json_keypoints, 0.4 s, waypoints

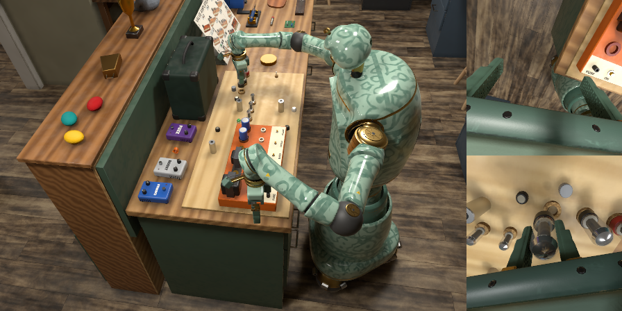R 536 -442 907, 1 0 -100, 29 -96 0, 31. L 440 399 1043, 0 0 -100, 0 -100 0, 110. Base. Camera 389 1149 2079, 10 -68 -73, -100 -5 -8
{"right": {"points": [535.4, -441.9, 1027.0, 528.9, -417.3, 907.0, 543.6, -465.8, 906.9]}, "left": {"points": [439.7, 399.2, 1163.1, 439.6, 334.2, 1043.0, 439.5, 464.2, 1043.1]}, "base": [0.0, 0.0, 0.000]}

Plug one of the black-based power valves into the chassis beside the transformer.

{"right": {"points": [515.8, -289.2, 1091.8, 508.2, -271.3, 971.8, 522.6, -307.5, 971.8]}, "left": {"points": [439.9, 399.7, 1162.6, 439.8, 334.7, 1042.7, 439.7, 464.7, 1042.6]}}
